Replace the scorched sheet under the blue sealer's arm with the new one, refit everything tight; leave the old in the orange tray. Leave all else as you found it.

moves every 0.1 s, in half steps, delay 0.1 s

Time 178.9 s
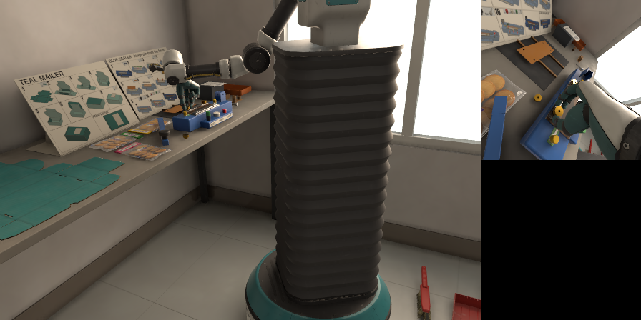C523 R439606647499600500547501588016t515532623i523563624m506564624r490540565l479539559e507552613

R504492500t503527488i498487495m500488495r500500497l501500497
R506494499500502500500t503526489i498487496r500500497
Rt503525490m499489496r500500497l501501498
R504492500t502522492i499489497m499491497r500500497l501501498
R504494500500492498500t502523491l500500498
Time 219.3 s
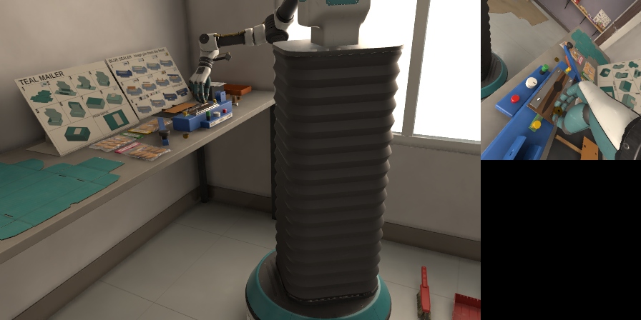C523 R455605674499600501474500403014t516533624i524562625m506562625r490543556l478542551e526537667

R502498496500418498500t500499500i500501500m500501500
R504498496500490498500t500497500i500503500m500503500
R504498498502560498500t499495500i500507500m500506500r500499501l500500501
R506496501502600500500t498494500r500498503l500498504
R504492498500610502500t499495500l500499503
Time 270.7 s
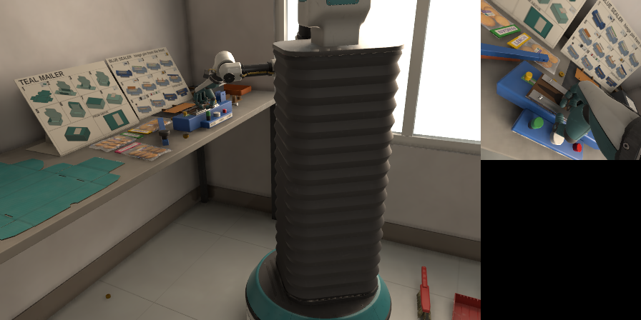C523 R458612653500600500414500552005t517532607i518561609m506543574r490540566l479539559e559562640

Rt501502498i501494497m500500497r500500497l501500498
hold
Rm501500497r500500497l501500497
Rm501500497r500500497l501500497
R500496498t500503498m500500497
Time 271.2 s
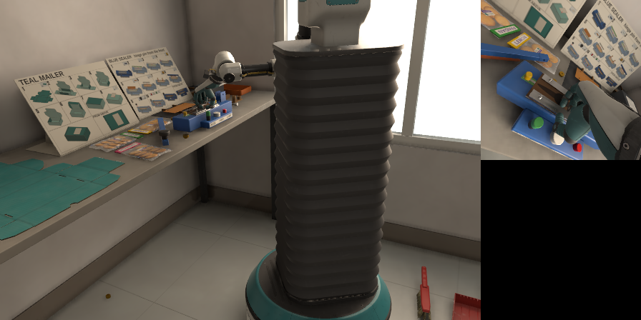C523 R457612653500600500414500551005t518532606i518561608m507543570r490540562l479539556e559562640

R500490498m500500497r500500497l500500498
R500482498m500500497r500501497l500501498
R500476498
R500474498m500500497
R500472498m500501498r500501499l500501499
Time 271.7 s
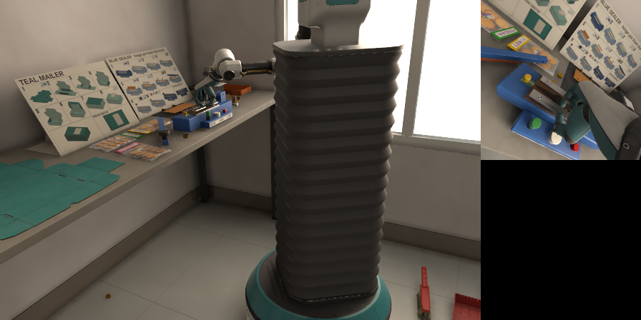C523 R458608653500600500414500552005t518532606i518561608m507543566r490541559l479540553e559561641

R498470498
R498468498
R498470498r499501499
R500480498
hold
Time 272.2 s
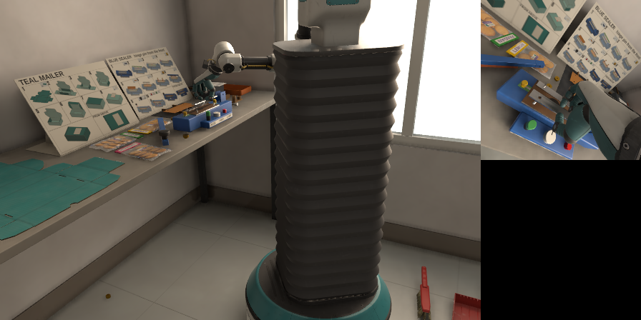C523 R457602653500600500414500552005t518532606i518561608m507544565r490542558l479541553e559560644

R500496498
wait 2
R498484502
R497472510
R492474523
R488488539500498500500
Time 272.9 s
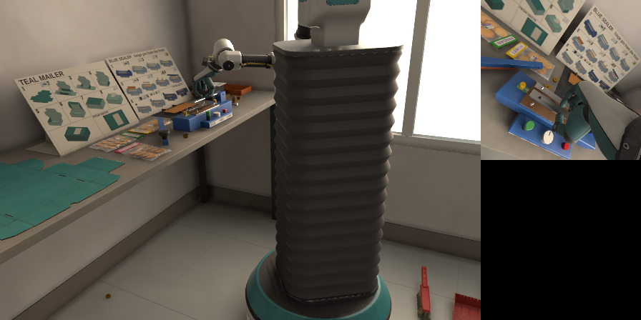C523 R457599654500600500414500551005t518532606i518561608m507544565r490542558l478541553e558558648

R483494559
R477496574500498500500
R474496584500498500500
R474496586
R474496588500498500500
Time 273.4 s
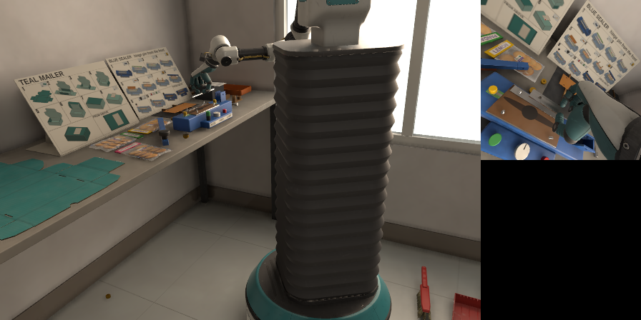C523 R452598672500600500413500550005t518532606i518561608m507544565r490542558l478541553e554547664

R474496586
R476500582500498502500
R479508572
R482524561502498500500
R486542545
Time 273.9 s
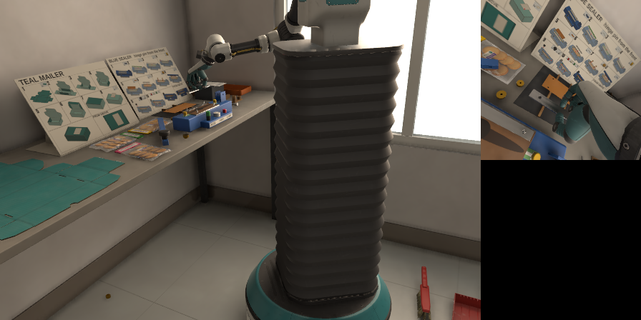C523 R446600692500600499413500549005t518532606i518561608m507544565r490542558l478541553e547541670

R492560525
R497568510
R502566500
R502556496
R502540496
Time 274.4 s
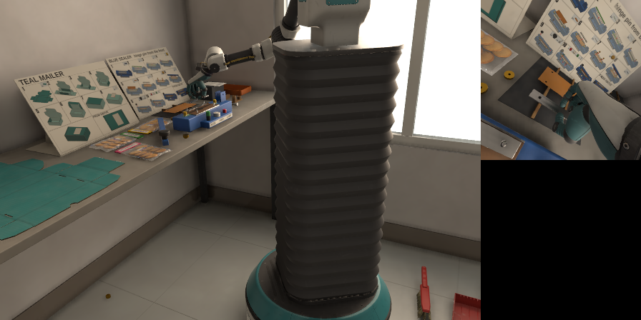C523 R445615697501600500412501548005t518532606i518561608m507544565r490542558l478541553e541548661

R502528498
R500520500
R500518498
R500516498
R500514498t500502499i501496499
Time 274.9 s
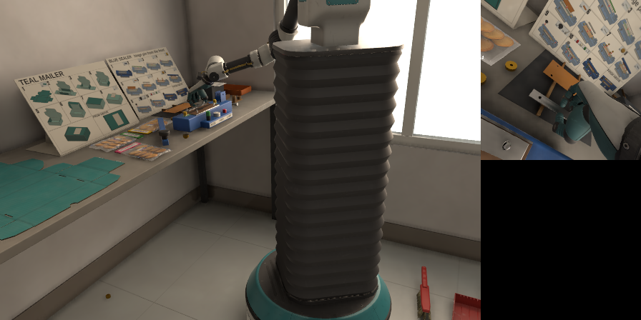C523 R445623698501600500412501548005t518532606i518561608m507544565r490542558l478541553e538550657

R500508498t500501500i500499500
Rt500499500i500501500
Rt500496501i499504500
Rt500494500i499506499
Rt500494500i499507500m500499504r500498503l500500502
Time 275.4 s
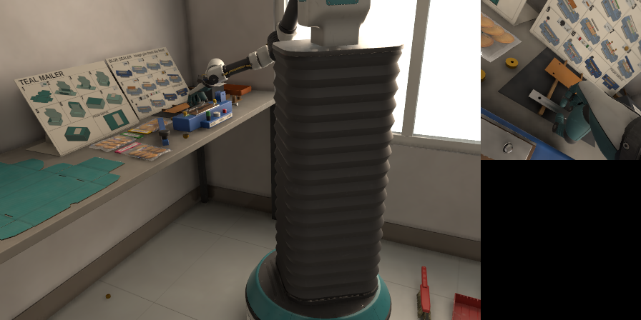C523 R445624698500600500412500548009t518530607i518563608m507544565r490542558l478541553e537551656

Ri499505499m500500506r501497504
Rm500499507r500499506l500498505
Rm500500505r500500504
Rt499500500m500500504r500501503l501499504
Rr500500502
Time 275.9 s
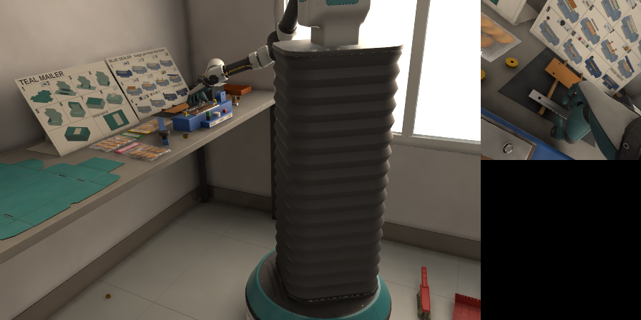C523 R445624698500600500412500548016t518525607i517569607m507543572r490540564l478539558e537551656

Rr500500502
Rl500500501
hold
R500484496
R501462494
R502448482
R503444464
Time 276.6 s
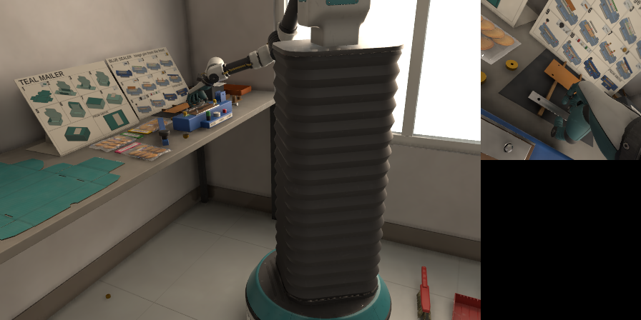C523 R445620697500600500412500548016t517525607i517569607m507544574r490540566l478539560e540550659

R505448442
R505450422500502500500
R505450404
R504448392498504500500
R504450396
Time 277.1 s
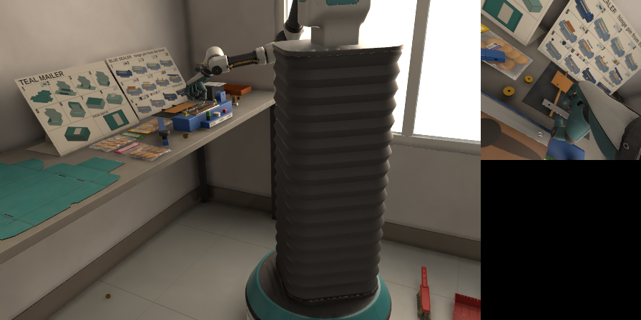C523 R446608680500600501413500549016t517525607i517569607m507544574r490540566l478539560e548552657

R504456410500502500500
R503468428
R501482444
R500498462
R500512478
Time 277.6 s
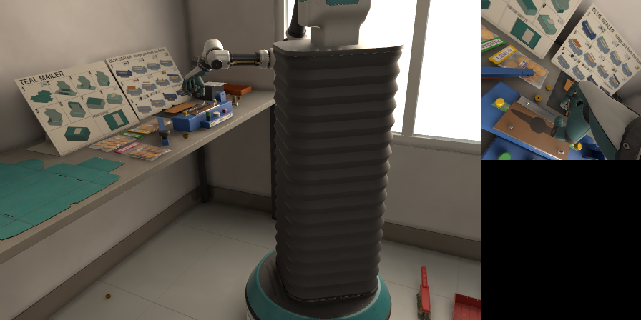C523 R446600661500600500414499551016t517525607i517569607m507544574r490540566l478539560e548558647

R501516490
R500510496
R500500498500502500500
hold
hold
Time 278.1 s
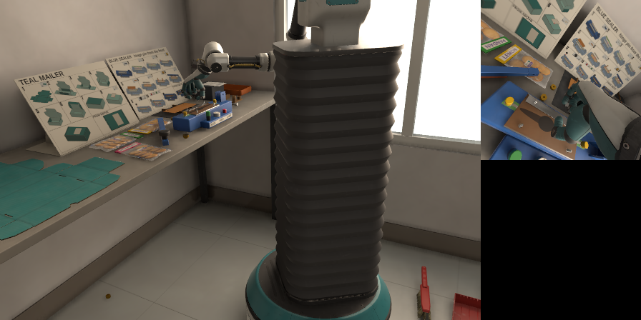C523 R446603659500600500414500551016t517525607i517569607m507544574r490540566l478539560e548559645

R500498498
hold
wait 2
R500512500
R502528500
R502534498
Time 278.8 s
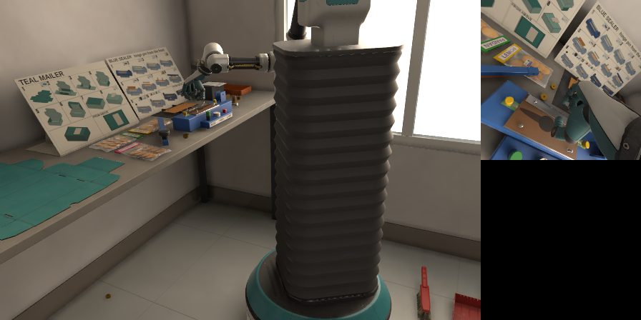C523 R446606659500600500414500551016t517525607i517569607m507544574r490540566l478539560e548560644

R502530498
R500524498
R500518498
hold
hold
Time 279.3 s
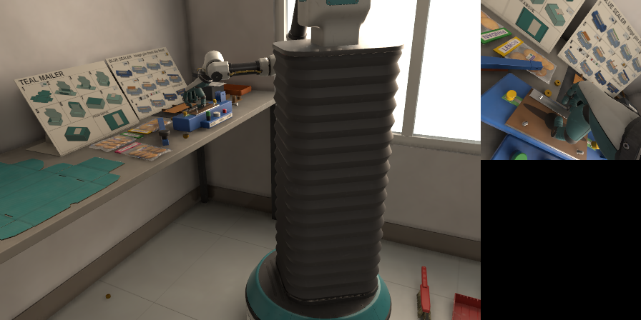C523 R446612659500600500414500551016t517525607i517569607m507544574r490540566l478539560e548561642

hold
Rt501505500i501495501
hold
hold
Rt500502500i500494500
Ri500494500
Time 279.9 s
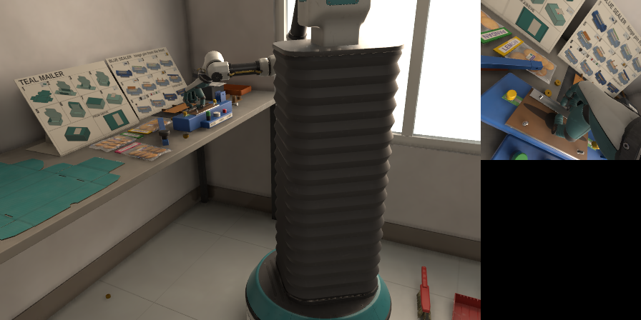C523 R446612659500600500414500551008t518530607i518563608m507544574r490540566l478539560e548561642

Rt500497500i501494500
Rt500499499i501498498
Rt500501498i501497497m500500498r500500499l501500499
Rt500504498i500496497m500500497r500500497l501500497
Rm500500497
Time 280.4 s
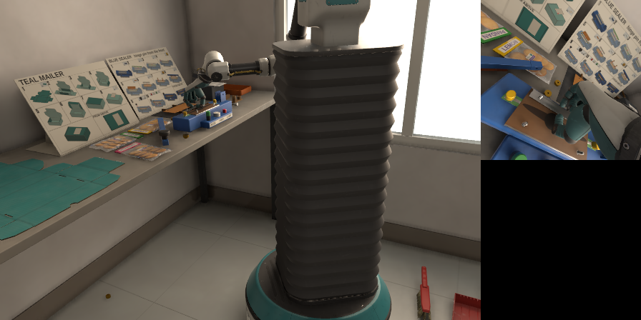C523 R446612659500600500414500551007t518530605i518561608m507544573r490540565l479539559e548561642

Rt500502500m500500497r500500497
Ri501495498m500500497r500500497l500500498
Rm500500497l500500498
Rm500500497r500500497l500501498
Rm500500497l501501498
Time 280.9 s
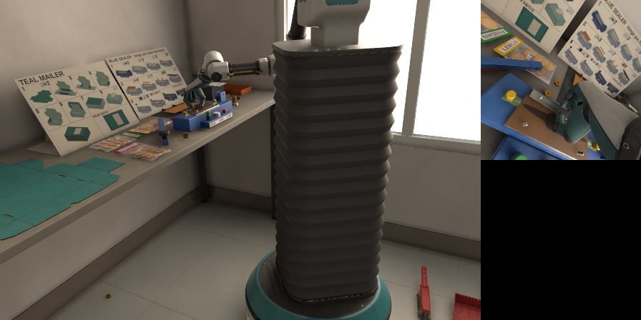C523 R446612659500600500414500551004t518533605i518560608m507544568r490540561l479539555e548561642

Rm500500497r500501498l500501498
Rm500501498l500501498
Rr500501499
R502494496r500501499
R502486496m500500499
R502478496r499501499
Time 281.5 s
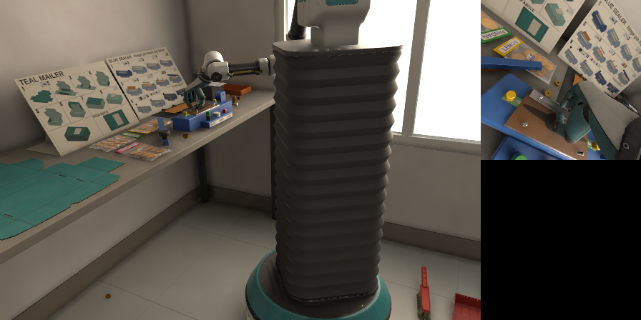C523 R446611659500600500414500551005t517533605i518560608m507545565r490541558l478541552e548561642

R502476498r499501499
R502474498t500502500i500497500
R500472498t500504501i500498502m499499510r500498509l500498507
R500468500i500497502
R500466500t500504501i500497501
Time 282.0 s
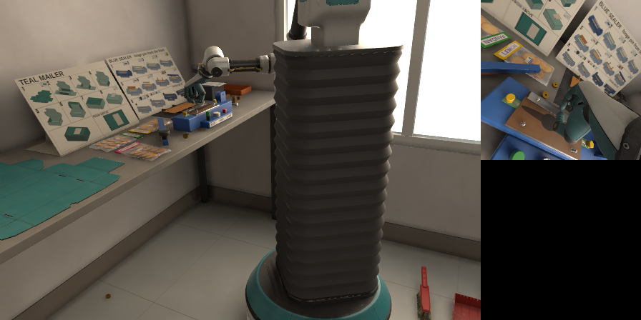C523 R447606659500600500414500551000t518535606i519554607m506543569r490540562l478540556e549560644

R500472498t500504501i500497500
Rt500503500l501500501
Rt500504500
Rt500502499
Rt500502498i500497498r500501499l500500499
Rt501503498i501495498m500500498r500500498l500500498
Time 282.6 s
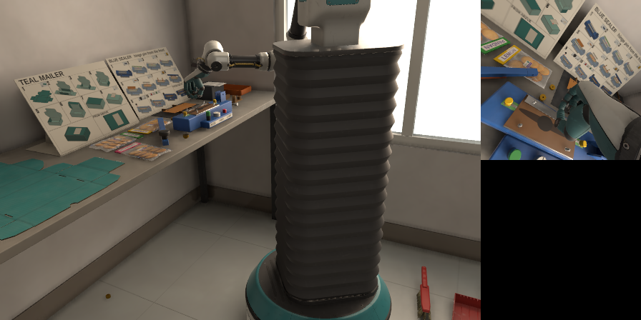C523 R446602659500600500414500551000t517540606i519552608m506543574r490540566l479539559e549559646

R500494498t500499499i500500498m500500499
R498492498t500491502i499510500m500501500r501500500l501500500
R498498498t499486501i498517500m500500502r500500501l500500501
R500508498t500487501m500500502
R500510498t500492500l500500501
Rt500497499
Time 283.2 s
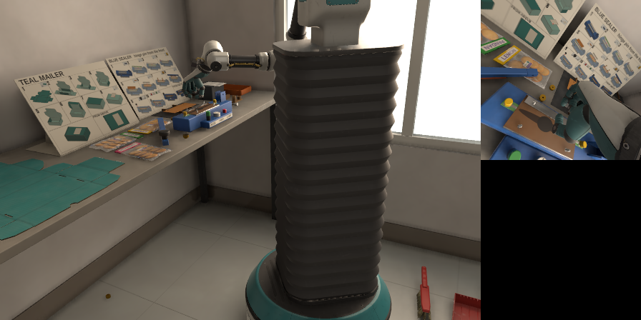C523 R446603659500600500414500551013t517527607i517567608m506543574r490540566l478539559e548559645

R500498498
hold
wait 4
R500512498
R500528498
R500534498
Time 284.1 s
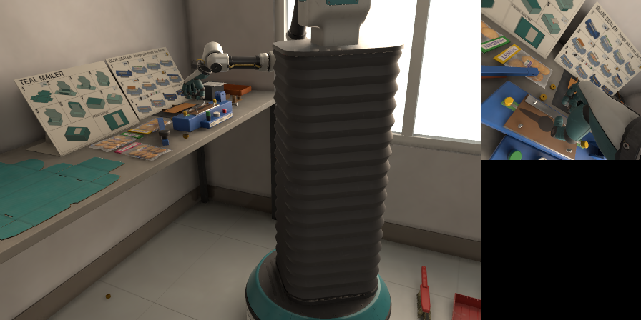C523 R446605659500600500414500551015t517525606i517568608m506543574r490540566l479539559e548560644

R500528498
R500522498
R500516498
R500508498
R500502498
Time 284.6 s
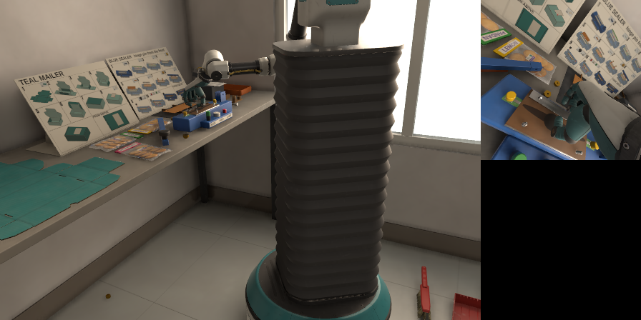C523 R446611659500600500414500551015t517525606i517568608m506543574r490540566l479539559e548561642

hold
Rt500505500i500495500
hold
Ri500495500
Ri501495500
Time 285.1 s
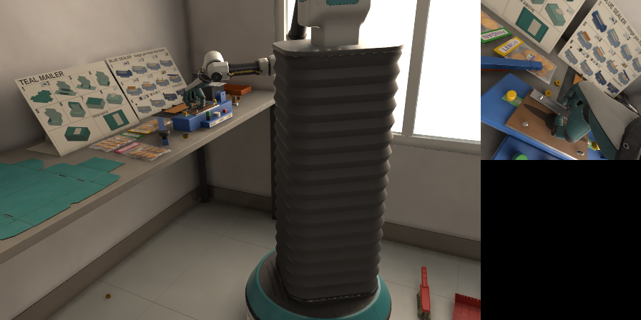C523 R446612659500600500414500551010t517529606i517564608m506543574r490540566l479539559e548561641

Rt500501500i500495500
Rt501502500i501495500
Rt500503500i500495499
Rt500504500i500499499
Rt500500499i500498498
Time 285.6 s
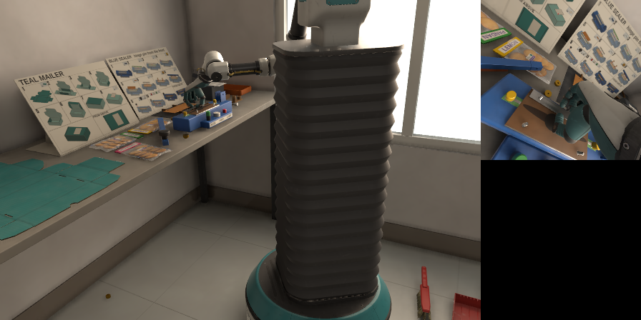C523 R446612659500600500414500551005t517532607i518560609m506543574r490540566l479539559e548561642

Rt500502498i501495497m500500498r500501498l500500498
Rt500502498m500500497r500500497l501500497
Rt500503499m500500497
Rm500500497r500500497l501501497
Rm500500497r500500497
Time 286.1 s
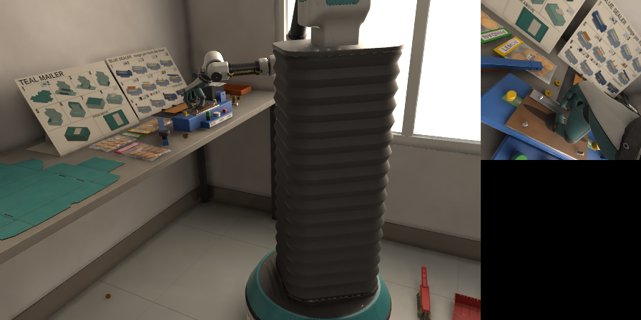C523 R446612659500600500414500551005t518532606i518560608m506543571r490540563l479539556e548561642

R500496498m500500497l500500498
R500490498m500500497r500500497l500500498
R502482498
R502476498m500500497r500501498l500501498
R502476498
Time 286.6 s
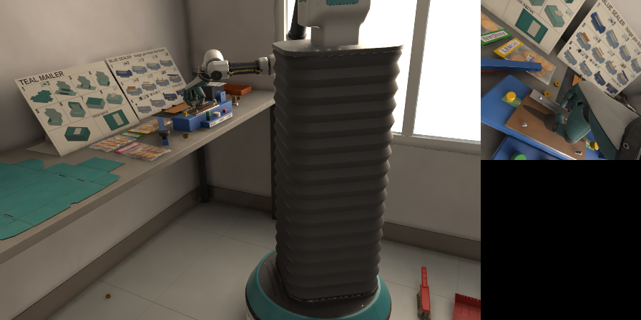C523 R446609659500600500414500551005t518532607i518560608m506543567r490540559l479540553e548560643

R502472498
R502470498i501495498m500501499r500501499l500501499
R500466498
R500468498
R498478498
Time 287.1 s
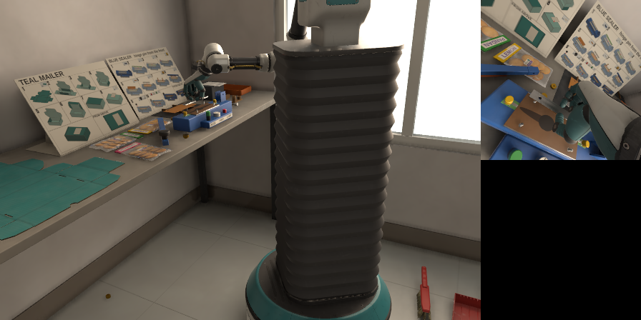C523 R447602659500600500414500551005t518532607i518560609m506544565r490541558l478541552e549559645

hold
hold
hold
R504482502
R505470507500504500500
R512470517500510500500
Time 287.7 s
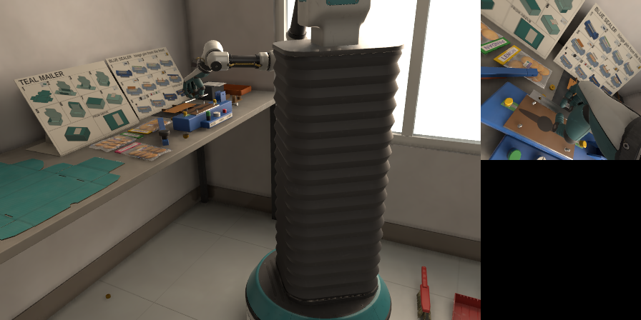C523 R447600660500600500414500552005t518532607i518560609m506544565r490541558l478541552e549558648

R520482526500516500500
R529492539500524500500
R536496547500530500500
R539496556500534500500
R541496560500534498500
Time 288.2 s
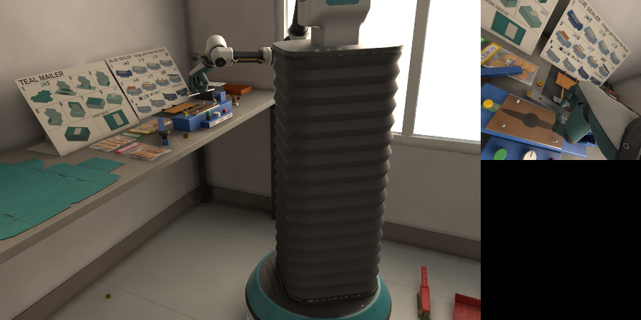C523 R453597669500600500426500567005t518532607i518560609m506544565r490541558l478541552e554553657

R540498562500536498500
R543498560500536500500
R543496560502536500500
R543496560502536500500
R543496560500536498500
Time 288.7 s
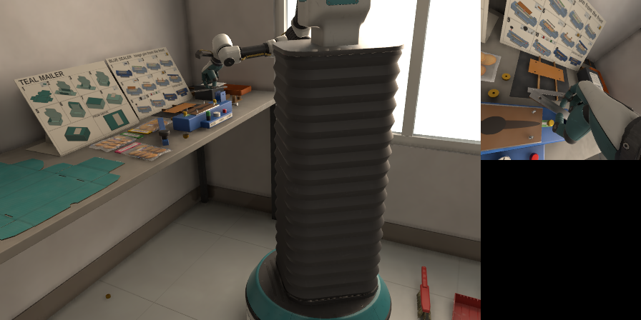C523 R464597685500600500450500586005t518532607i518560609m506544565r490541558l478541552e558543669

R542498562500536498500
R542498562500536500500
R542498562500538500500
R541498560500536498500
R537500556500534498500
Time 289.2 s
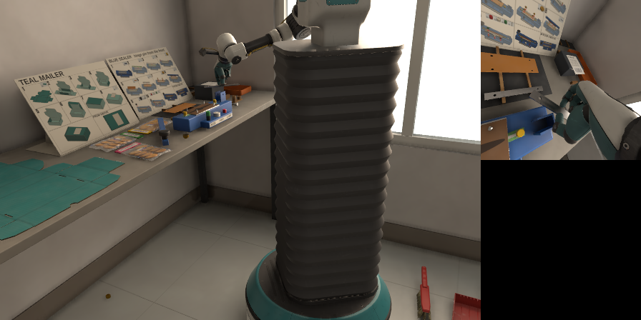C523 R475597700500600499479500598005t518532607i518560609m506544565r490541558l478541552e560528680

R534508547502528500500
R528518541502524500500t501503497r500501499
R522536528500518498500
R513546515500510498500
R506542505500504500500
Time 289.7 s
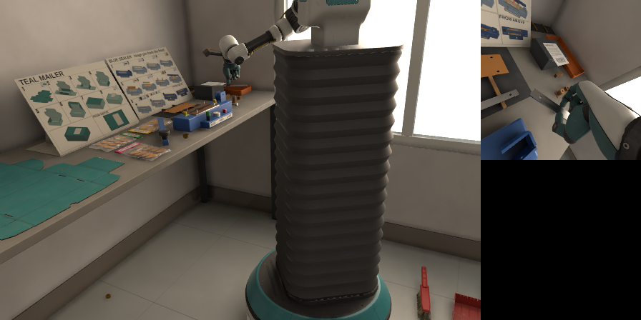C523 R482603711500600499500501600005t519532606i518561609m506544565r490542557l478541552e560531678

R500528500
R498512498
hold
R500498498
hold
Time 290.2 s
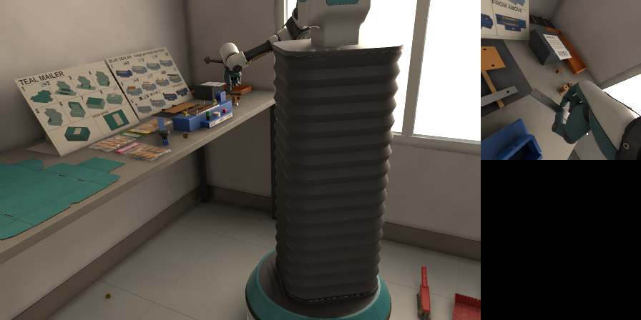C523 R482609712500600500501500600005t519532606i518561609m506544565r490542557l478541552e559536675

hold
hold
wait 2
R500518498t499503498
R500540498
R500556496
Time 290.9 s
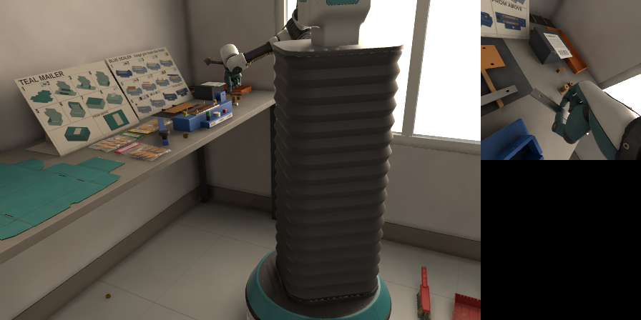C523 R482613712500600499501501600005t519532606i518561609m506544565r490542557l478541552e559540672

R500556496
R500544498
R500530498
R498522498
R500520496
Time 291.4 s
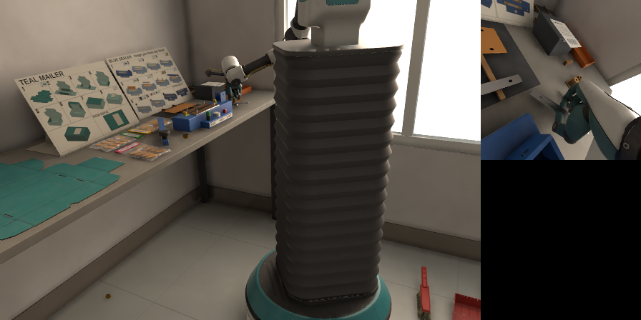C523 R483624712500600499501501600005t518532606i518561609m506544565r490542557l478541552e556548663

R500516498
R500516498t499502499i501496498
Rt500501499i500499499
Rt500499500i500501500
R500498498t500496501i499504500
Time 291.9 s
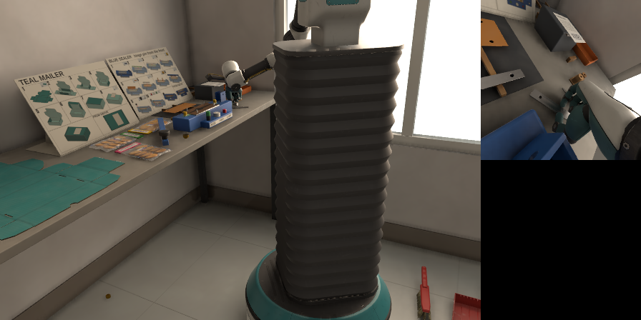C523 R482627712500600500501500600005t518532606i518561609m506544565r490542557l478541552e554550661

Rt500494501i499506500
Rt499494500i499508499m500499504r500499504l500500502
Ri499505499m500500506l500499503
Ri500502499m500499507
Rm500500506r500498504l501498504
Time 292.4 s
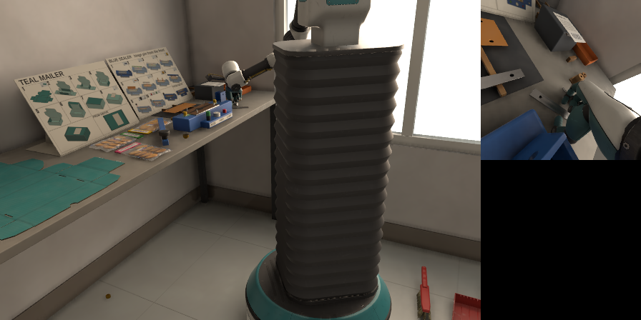C523 R482628712500600500501500600016t517525606i517569608m506544570r490541561l478540554e554550661

hold
Rr500499503l501499503
Rr500500502l500500502
Rl500500502
Rr500500502
R500484498
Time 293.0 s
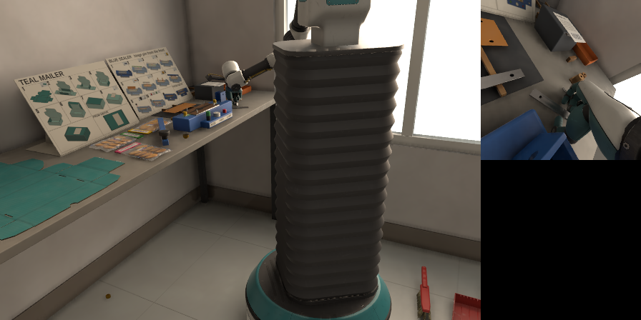C523 R482628712500600500501500600016t517525606i517569608m506543574r490540565l479539559e554550661

R500462498
R505446490500496500500
R514444477500492500500
R526454460500486500500
R535466447500480500500
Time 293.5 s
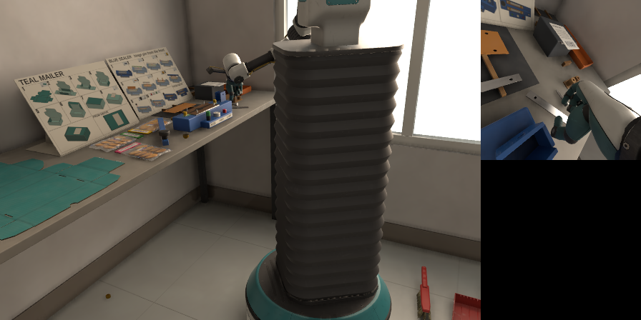C523 R485617708500600500496500600016t517525606i517569608m506544574r490540566l479539559e563542669

R544478434500474498500
R552482418500470498500
R561480405498464500500
R566478396498462500500
R566480396498462500500
